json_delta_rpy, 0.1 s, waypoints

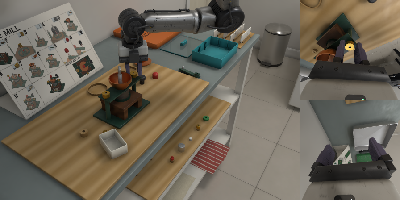R 583 -213 1226, 0 0 -100, 0 100 0, 94. L 115 10 990, -1 -1 -100, -65 76 0, 28. Base. Camera 829 525 1526, -68 -42 -60, -53 85 0

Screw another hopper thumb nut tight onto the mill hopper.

{"right": {"position": {"x": -0.2, "y": 0.0, "z": -1.0}}, "left": {"position": {"x": 1.1, "y": -1.7, "z": -4.0}, "rotation": {"roll": 0.2, "pitch": -0.4, "yaw": 30.2}}, "base": {"forward": 0.1, "left": 0.0, "turn_left": 0.0}}
